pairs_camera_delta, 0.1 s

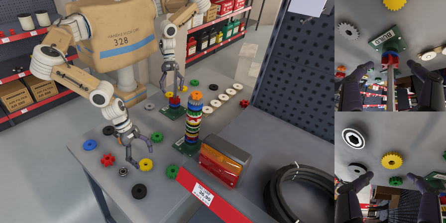R -94 185 860, 43 82 37, 50 -56 67, 74, tips 0 -46 146, 0 45 147. L 29 -116 1124, 11 97 21, 96 -16 21, 74, tips 0 46 146, 0 -45 147. Base. Camera 754, 1 -76 -65

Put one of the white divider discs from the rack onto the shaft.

R: position x=+0 y=+0 z=+0 rotation rx=+0.0 ry=+0.0 rz=+0.0 grip=-1 thumb thumb_x=+0 thumb_y=+0 thumb_z=+0 | L: position x=-6 y=-20 z=+7 rotation rx=+0.3 ry=+0.0 rz=+0.0 grip=+1 thumb thumb_x=+0 thumb_y=+0 thumb_z=+0 index index_x=+0 index_y=+0 index_z=+0
